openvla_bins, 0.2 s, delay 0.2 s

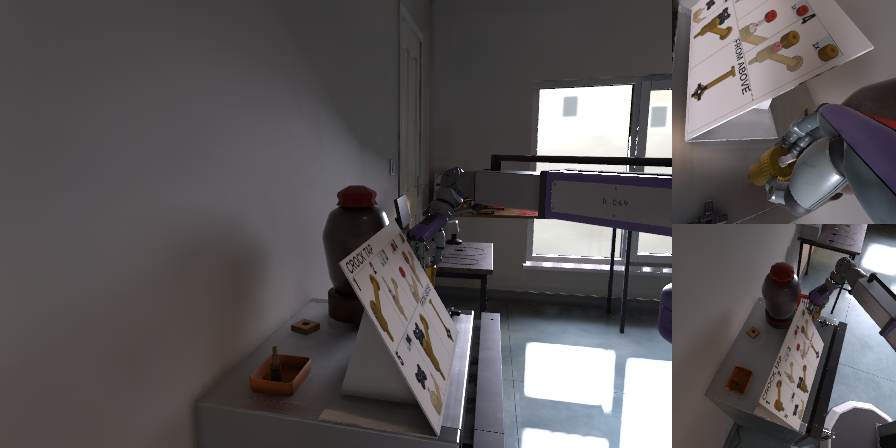R 227 108 1208, 3 99 16, -86 11 -50, 30, tips 14 24 121, 24 70 122, 6 69 122, -9 31 75, -18 31 67. Base. Camera 1324, -2 -99 -16

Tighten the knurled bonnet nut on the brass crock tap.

128 128 128 130 210 140 42 128 128 127 128 128 128 128 128 128 128 128 126 128 127 126 128 128 128
